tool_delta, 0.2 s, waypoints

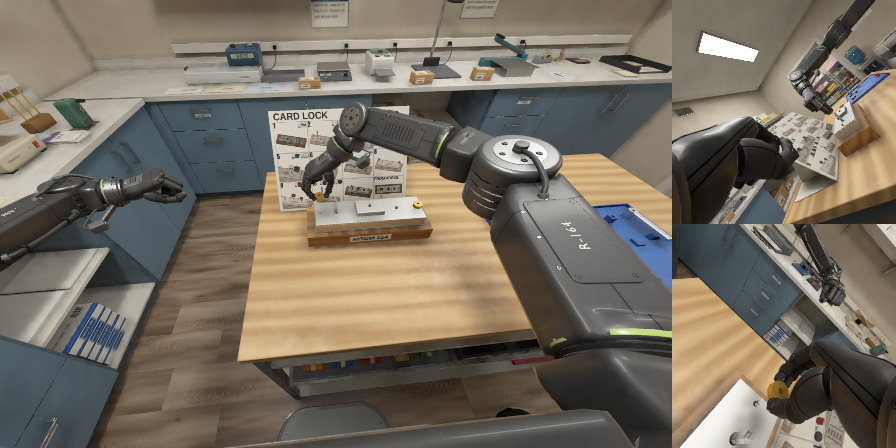R -41 403 462, 0 100 -1, -99 0 -16, 19, tips 13 24 105, 19 55 105, 6 56 105, -8 36 47, -18 35 43. L -364 383 434, 59 73 34, -67 68 -30, 0, tips 29 -54 85, 17 -35 54, 4 -34 54, -8 -32 49, -19 -32 46. Base. Head -5 48. Camera 553, 0 75 67, 100 0 0

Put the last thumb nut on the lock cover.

R497504515500499499485t501513496i499493498m500493498r500500500l500500500 L500500500t500499500i500500500m500500500r500500501l500501500 B500500500
